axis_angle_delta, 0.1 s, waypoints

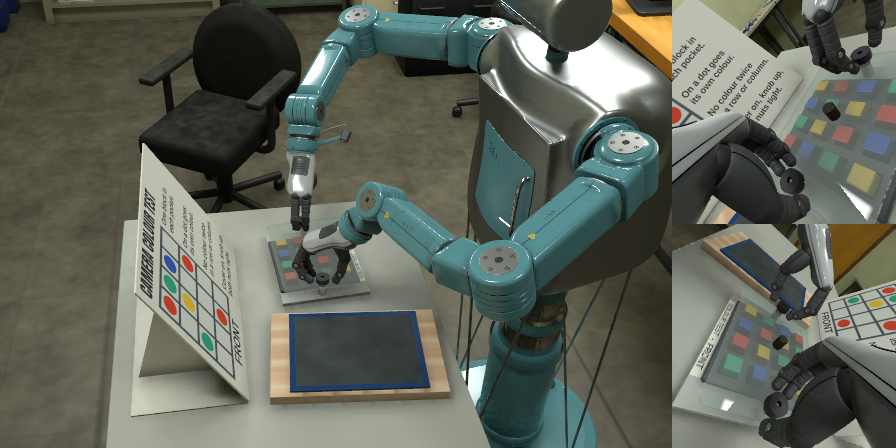R 495 -158 53, -1 -1 -100, 45 89 -1, 32, tips 15 23 124, 24 70 126, 6 71 126. L 509 31 53, 0 0 -100, -88 48 0, 32, tips 16 -23 124, 24 -70 125, 6 -70 125. Base. Camera 837 1112 1024, -25 -76 -60, -95 30 2

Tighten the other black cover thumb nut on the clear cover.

right position: 0.0 0.1 0.0; rotation: 0.01 0.01 1.00 42.8; gripper: 3.3; thumb: 0.0 0.0 0.0; index: 0.0 0.0 0.0; middle: 0.0 0.0 0.0
left position: 0.1 0.0 -0.1; rotation: -0.01 0.00 1.00 42.9; gripper: 3.3; thumb: 0.0 0.0 0.0; index: 0.0 0.0 0.0; middle: 0.0 0.0 0.0
base: 0.0 -0.1 0.0
